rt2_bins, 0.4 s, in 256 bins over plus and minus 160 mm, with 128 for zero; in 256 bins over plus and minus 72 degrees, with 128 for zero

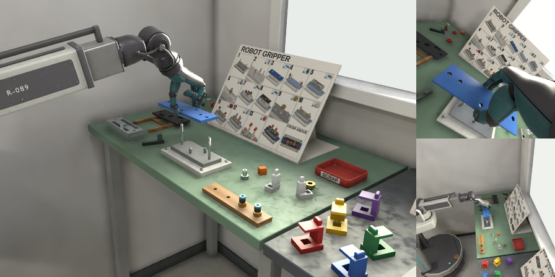R 638 -243 146, 1 3 -100, 96 -29 0, 52, tips 15 13 122, 23 80 123, 6 80 123, -8 29 64, -17 31 57. Base. Camera -281 -968 529, 76 53 -38, 58 -82 0

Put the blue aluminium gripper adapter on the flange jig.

0 115 98 109 129 129 127 153 127 128 128 128 128 128 128 128 129 128 128 128 128 128 128 128 128 128
